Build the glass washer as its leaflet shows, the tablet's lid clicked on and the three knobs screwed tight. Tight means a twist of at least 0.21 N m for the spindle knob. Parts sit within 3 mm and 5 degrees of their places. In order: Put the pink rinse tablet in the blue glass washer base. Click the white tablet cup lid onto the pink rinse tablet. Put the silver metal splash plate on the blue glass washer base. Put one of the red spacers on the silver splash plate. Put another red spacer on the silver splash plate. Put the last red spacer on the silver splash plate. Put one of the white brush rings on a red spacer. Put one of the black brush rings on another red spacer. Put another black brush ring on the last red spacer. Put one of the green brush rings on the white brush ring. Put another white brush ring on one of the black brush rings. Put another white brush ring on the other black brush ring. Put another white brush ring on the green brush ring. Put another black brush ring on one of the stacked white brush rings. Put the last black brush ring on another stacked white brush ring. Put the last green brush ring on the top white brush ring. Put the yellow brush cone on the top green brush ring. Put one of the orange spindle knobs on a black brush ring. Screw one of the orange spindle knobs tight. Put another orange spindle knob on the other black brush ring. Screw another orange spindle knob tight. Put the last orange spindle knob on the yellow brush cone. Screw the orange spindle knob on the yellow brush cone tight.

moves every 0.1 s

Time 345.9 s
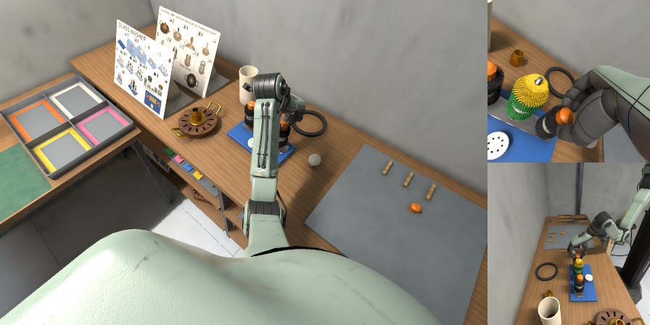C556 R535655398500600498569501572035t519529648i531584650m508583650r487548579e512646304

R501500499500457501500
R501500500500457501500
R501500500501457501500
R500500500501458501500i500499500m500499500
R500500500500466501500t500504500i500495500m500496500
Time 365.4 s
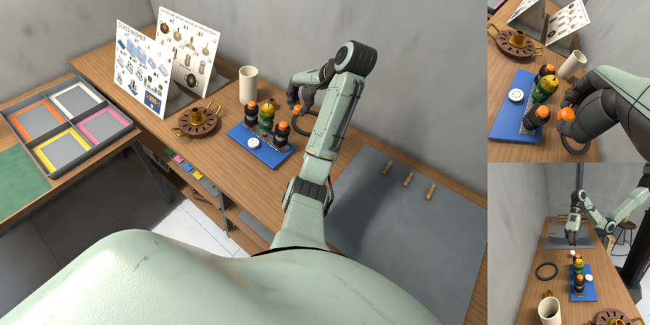C556 R544635396502600498457503590022t520535648i531576650m507576650r487552568e538633312

R457499527501487501500
R457501527501488501500
R462503524501490500500
R470504520501492500500
R482503513
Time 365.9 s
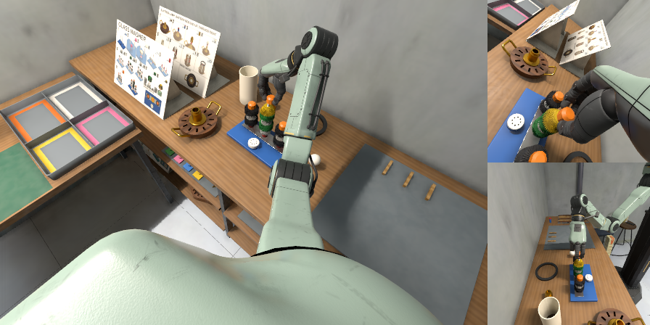C556 R522636410502600498438503579022t520535648i531575650m507576650r487552568e529626321

R494501505501499501500
hold
hold
hold
hold
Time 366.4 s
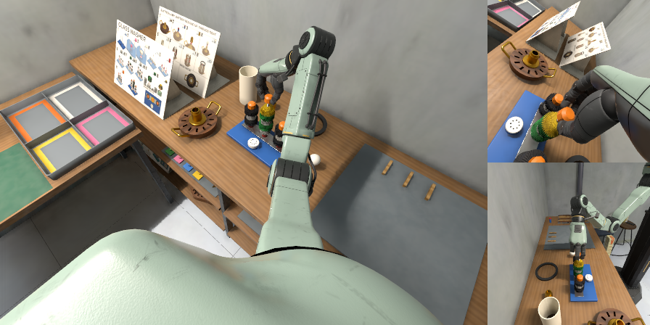C556 R520636411501600499438501578022t520535648i531575650m507576650r487552568e528626321

R500503501
R501506501
R501506500
R500504500
R500504500
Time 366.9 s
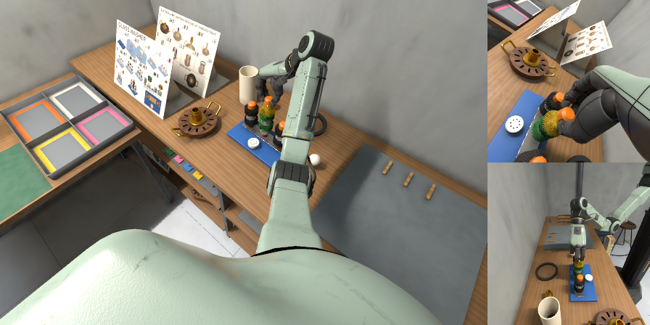C556 R520639411501600499438501578022t520535648i531575650m507576650r487552568e528627320

R501505500
R501506500
R501506499500501500500t500518495
R501503499500507500500
R501500499500515499500
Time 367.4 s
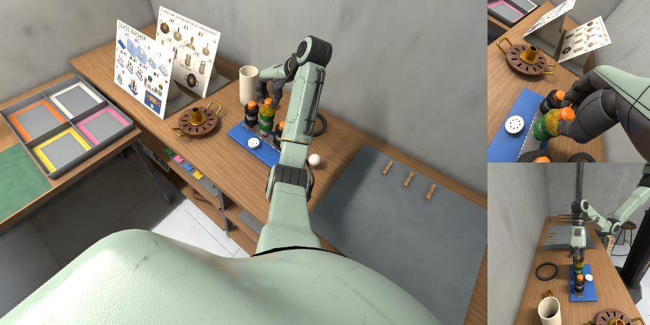C556 R521641411501600499444501583021t519535648i531576650m507576650r487552568e527629319

R501500499500527499500
R501500499500537500500
R501500499500542500500
R500500499499544500500
R500500499499545499500
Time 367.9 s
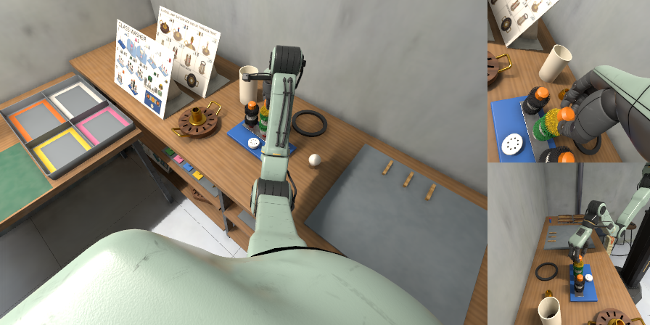C556 R521641412499600499506501600021t519535648i531576650m507576650r487552568e517637314

R500500499499545499500
R500500499499545499500
R500500500499544499500
R500500500499543499500
R500500499499536499500
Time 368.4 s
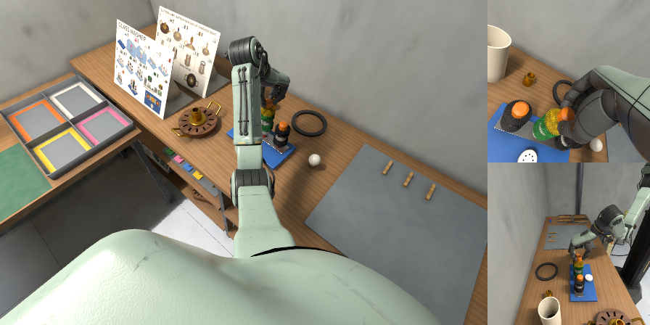C556 R521641412498600499580502560021t519535648i531576650m507576650r487552568e504632319

R500500499500524499500
R500500499500513499500
hold
hold
R500500499499500501500t501516495
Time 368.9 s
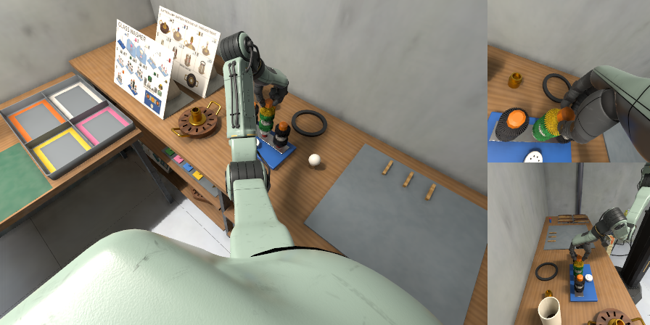C556 R521641412499600499592501539021t519535648i531576650m507576650r487552568e501628321

R500499499499505501500t500508498i499496499m500496498
R500499499499507501500t500499500i499500500m500499500
R500498499500499500500i500501500m500501500
R500498498500487500500i500501500
R500499498500473501500t500500499i500501500m500501500
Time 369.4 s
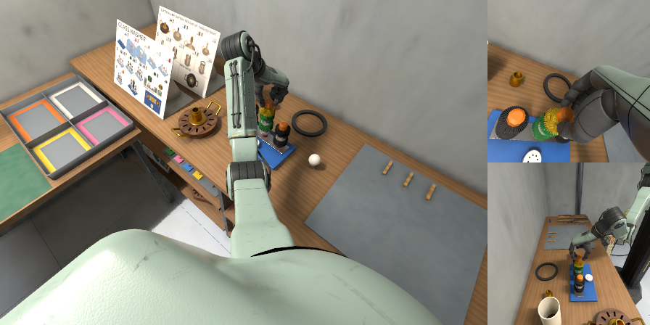C556 R521641412499600498589502546026t519533649i531578650m507578650r487552568e502628321

R501499499500462501500t500499500i500501500m500502500
R501499500500457500500t500495500i500504500m500506500r500499501
R501500500500455500500t500494500i500505499m500506499r500498505
R500500500500455501500t500496500r500499506
R501500500501455501500t500499500i499502500m501501500r500499506
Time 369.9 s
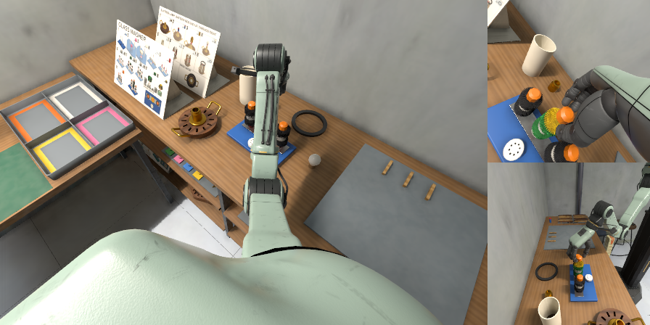C556 R521641412501600497533503594037t519528648i531583649m507584649r487550572e512636315

R501500500501455501500r500499506
R501500500500456502500r500498505
R501500500500457502500r500499504
R501500500500457501500
R501499501500458501500m500499500r500500501
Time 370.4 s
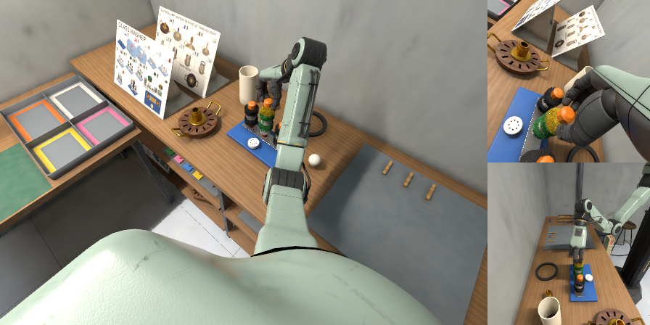C556 R521641411503600499451503587036t519528648i530584650m508584650r487549579e525631318

R501499501500466502500t500503500i500496500m500496500
R500499500500477502500t500504500m500495500
R500499499500492501500t500504500i500496500
R499498499500507500500t500504500i500497500
R499499499499523500500t500504500m500497499
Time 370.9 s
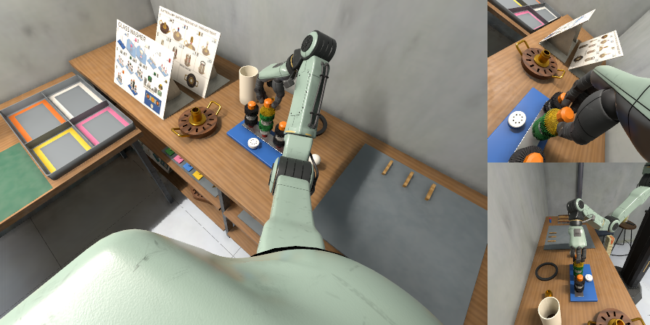C556 R521640411502600499427502568028t520533648i530580650m508580650r487549579e529625322

R500500500500536500500t501513496i499494498m500492497r500500497
R500500500500542500500t502522493i499490497m499488495
R499500500500543500500t502518494i499491497m499490496r500500496
R499499500500543499500t502517495i499490497m499490496r500500497
R499499500500543499500i499491498m500491497r500500497
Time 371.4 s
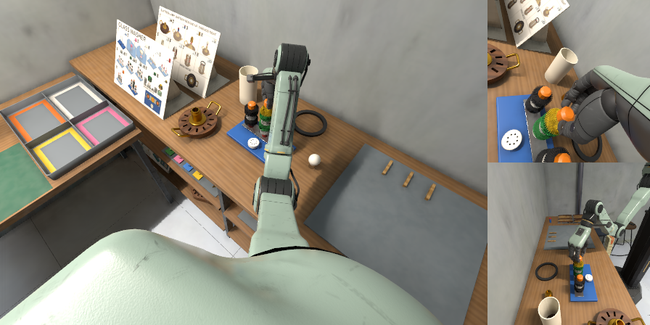C556 R521641412500600498495502600023t519536648i531578649m507577649r487549575e519636315

R499500501500544499500t502516496r500500497
R500499500500545499500t502515496i499492498r500501497
R500499500500545499500t502513497i499493499m500493498r500501497
R500500501499544499500t501511497i499494498m500494498r500501497
R500500501499543499500t501510498i499495499m500495499r500501497
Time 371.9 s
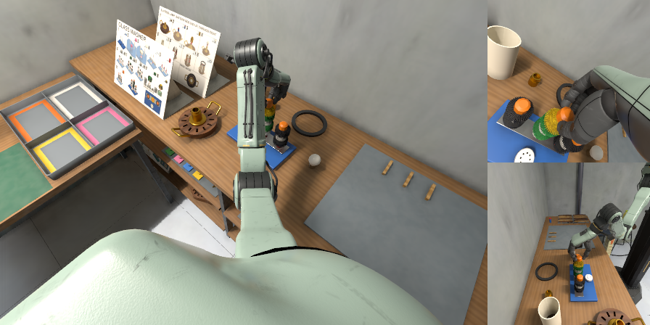C556 R521641412497600499578503562023t520535648i531577650m508577649r487550570e506633318

R500500500499538499500t500505499i499498499m500498499r500500499
R500499500499527499500t500501500i500500501m500499500r500500502
R500499500499512499500t501500500i500501500m500501500
R500500500499496499500
R500500499500482499500t501500500i500501500m500501500
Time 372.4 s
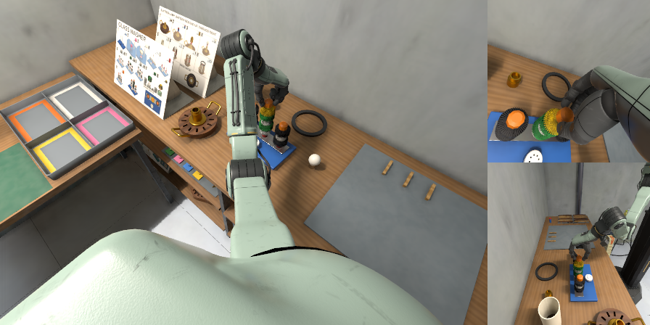C556 R521641412498600498591502541026t520533648i531579650m508578650r487550571e501627322

R500500500500468500500t500499500i500502500m500501500
R500500500500459500500t499496500i500504500m500504500
R501500500500456500500t499496499m500504499
R501500499500456501500t500498500r500499500
R501500499500455501500m500502500r500499504
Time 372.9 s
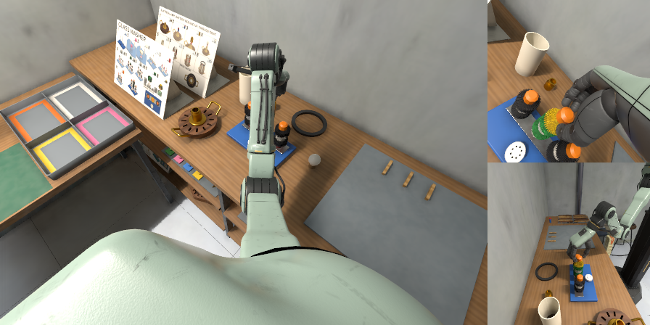C556 R521640412501600497543502590034t520529648i531583650m508582649r487550571e510636315

R501500500500455501500r500499506
R501499500500455501500t500499500r500499506
R501499500500456502500r500499504
R501500500500457502500
R501500500500457501500r500500501
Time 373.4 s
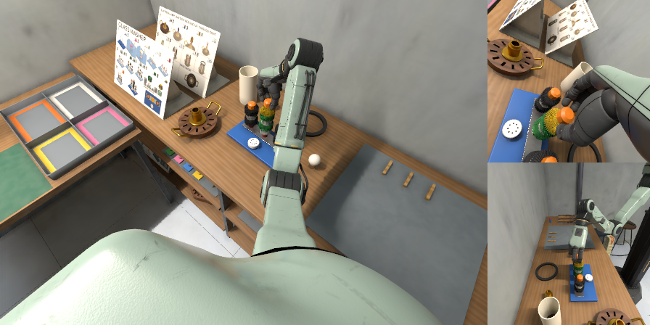C556 R520641411503600498453503588036t520528648i531583650m508583650r487548579e524632317

R501500500500460501500t500501500i500498500m500498500r500500501
R501499500500470502500t500504500i500495500m500495500
R500499500500483502500
R500499500500499501500t500504500
R500499499500513500500t500499500m500499500
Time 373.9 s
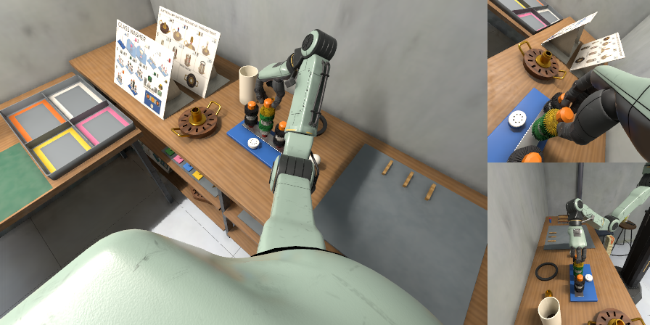C556 R521640411502600499425502566027t520532648i531579650m508579650r487548580e529624322

R500500499500528500500t500508499i499496499m500496499r500501499
R500500499500539500500t501517495i498491497m500491496r500500497
R500500499500543500500t502523493i498488496m499489495r500500496
R500500499500543500500t502518494i498490497m499491496
R500499500500543499500t502516496i498489498m500490497r500500497
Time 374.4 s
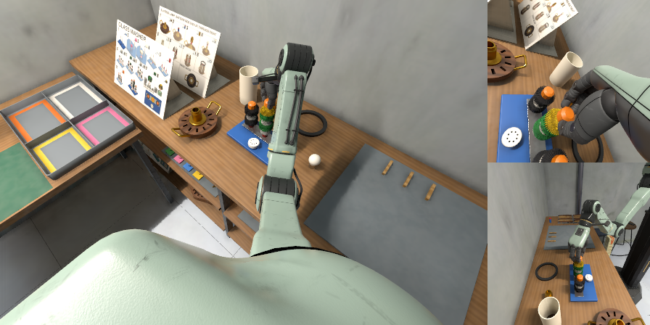C556 R521641411500600498485502599022t519536648i531577649m507578649r487548576e521635315

R500499500500544499500t502515496m500491497r500500497
R500499500500544499500t502514497i499490498m500492498r500500497
R500500500499544499500t501511497i499493498m500494498r500501497
R501500500499544499500t501507499i499495499m500496499r500501497
R500500500499543499500t500505499i499497499m500497499r500501497
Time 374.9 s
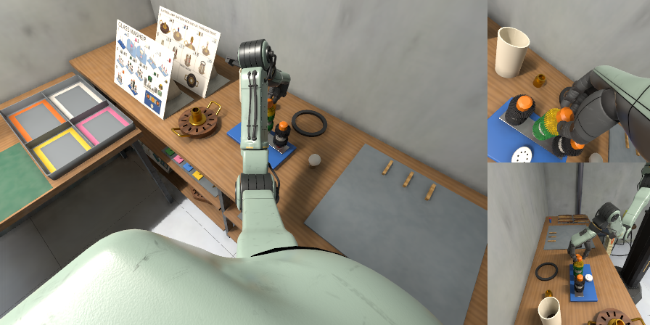C556 R521641412498600498565503576023t520534648i531577650m508577650r487549571e507634317

R500500500499543499500t500503499i499498499m500499499
R500500499500534499500t500502500i500499500m500499500r500500501
R500500499500521499500t500501500i500499500m501500500
R500500499499511499500t501500500i500501500m500501500
Rt500500499
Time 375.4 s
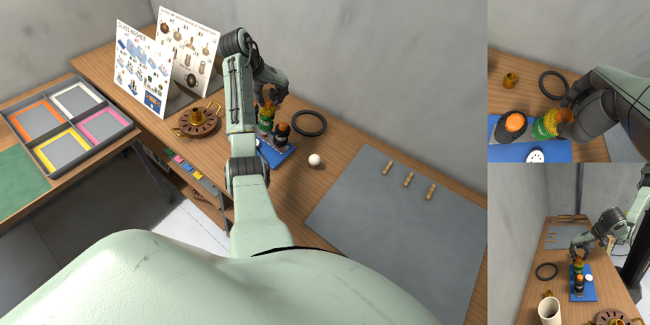C556 R521640412498600499595502531027t520532649i532578650m508578650r487549571e501625323

Rt500499500i500501500
Rt500498500i500502500m500502500
Rt500495500i500504500m500504500
Rt500497500m500504500
Rt500499500i500504500m500503500r500499503
R500500501501498500500i499502500r500499505
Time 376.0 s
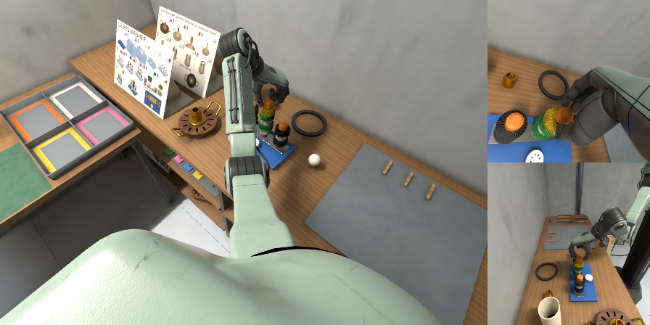C556 R521641412499600498595502531035t520528648i532583650m508583650r487549572e501625323

R500500501501492500500r500499506
R501500501500483500500r500500505
R501500500500470500500
R501500499500461500500t500499500r500500502
R501500499500457500500
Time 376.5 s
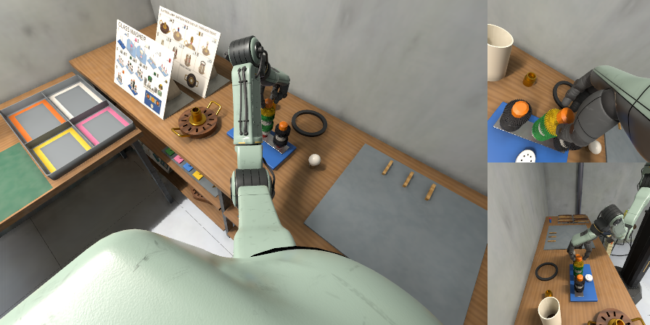C556 R521641412500600498573502568035t520529648i531584650m508583650r487548579e505633318

R501500500500455501500r500500501
R501501500501455501500
R501501500501455501500
R501500500500455501500
R501499500500456502500
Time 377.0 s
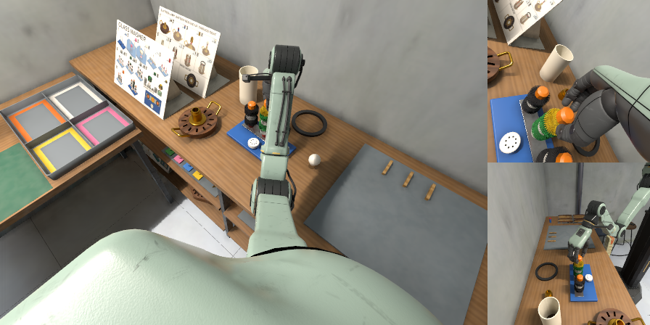C556 R521641412502600498504502600036t520528648i530584650m508583650r487548580e518636315

R501499500500457502500
R501500500500458501500
R501500500500459501500i500498499m500499500
R500499500500467501500t500504500i500494499m500496500
R500499500500479501500i500495500m500495500
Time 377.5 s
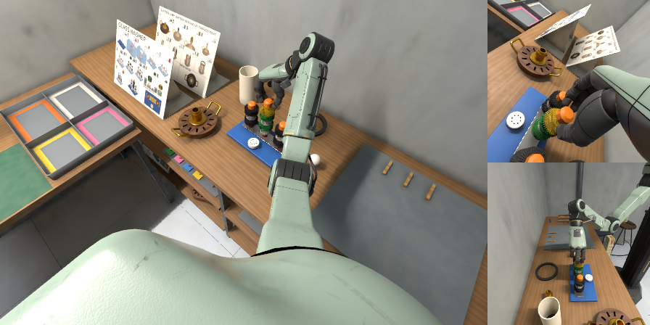C556 R521641412502600500431502572035t520528648i530583650m508583650r487548580e529625322

R500499500499494501500t500504500
R500499499499509501500t500501500i500501500m500499500
R499500499500524501500t501510498i500495499m500495499r500500498
R499500499500535500500t502521494i499490497m500490496r500500496
R499500499500541500500t503526491i498487496m499488495
